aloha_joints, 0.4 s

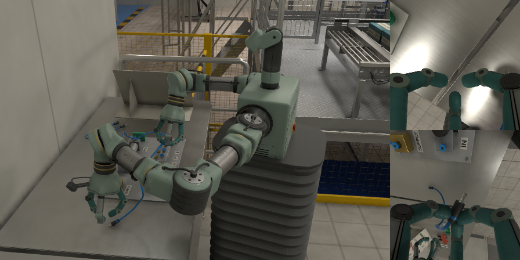R joints 87 -4 -70 110 116 -109 -21, 345 186 234, 7 40 -91, -98 21 1, 7, tips 0 -14 133, 4 8 131, -8 8 131. L joints 104 86 -93 105 129 -127 -127, 371 560 189, 3 17 -99, 98 -18 0, 23, tips 0 19 133, 17 -10 133, -17 -10 133. Torso joints 436. Base. Camera -172 1264 912, 31 -83 -46, -93 -36 0
[1.821, 1.504, -1.630, 1.837, 2.254, -2.222, -2.225, 0.16, 0.000, 0.019, 0.133, 0.017, -0.010, 0.133, -0.017, -0.010, 0.133, 1.515, -0.071, -1.215, 1.918, 2.020, -1.910, -0.364, 0.05, 0.000, -0.014, 0.133, 0.004, 0.008, 0.131, -0.008, 0.008, 0.131, 0.436, 0.000, 0.000, 0.000]

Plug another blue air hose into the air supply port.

[1.817, 1.505, -1.631, 1.837, 2.245, -2.212, -2.231, 0.16, 0.000, 0.019, 0.133, 0.017, -0.010, 0.133, -0.017, -0.009, 0.133, 1.464, 0.070, -1.336, 2.095, 2.079, -1.957, -0.295, 0.13, 0.000, 0.010, 0.112, -0.019, -0.012, 0.100, 0.016, -0.010, 0.102, 0.438, 0.000, 0.000, 0.000]
